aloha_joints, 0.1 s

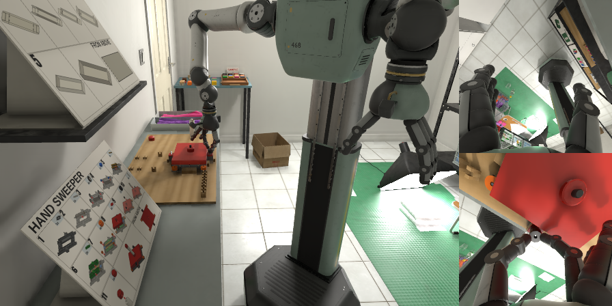R joints 19 92 -74 129 -41 -30 -152, 208 -403 884, 0 0 -100, -7 -100 0, 13, tips 0 -16 145, 23 103 129, 0 15 146, -23 98 133. L joints -31 133 20 119 -56 23 -125, 455 359 1158, 0 0 -100, 0 -100 0, 126, tips 0 76 145, 23 -74 147, 0 -74 147, -23 -74 147. Torso joints 885. Base. Camera 1032 502 1400, -66 -63 -41, -69 72 0
[-0.537, 2.321, 0.354, 2.071, -0.983, 0.400, -2.181, 1.00, 0.000, 0.076, 0.145, 0.023, -0.074, 0.147, 0.000, -0.074, 0.147, -0.023, -0.074, 0.147, 0.329, 1.602, -1.291, 2.252, -0.717, -0.517, -2.650, 0.11, 0.000, -0.016, 0.145, 0.023, 0.103, 0.129, 0.000, 0.015, 0.146, -0.023, 0.098, 0.133, 0.885, 0.000, 0.000, 0.000]

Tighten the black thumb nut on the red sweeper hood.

[-0.537, 2.321, 0.355, 2.071, -0.983, 0.400, -2.181, 1.00, 0.000, 0.076, 0.145, 0.023, -0.074, 0.147, 0.000, -0.074, 0.147, -0.023, -0.074, 0.147, 0.321, 1.595, -1.288, 2.246, -0.714, -0.518, -2.269, 0.11, 0.000, -0.017, 0.145, 0.023, 0.102, 0.129, 0.000, 0.015, 0.146, -0.023, 0.102, 0.129, 0.885, 0.000, 0.000, 0.000]
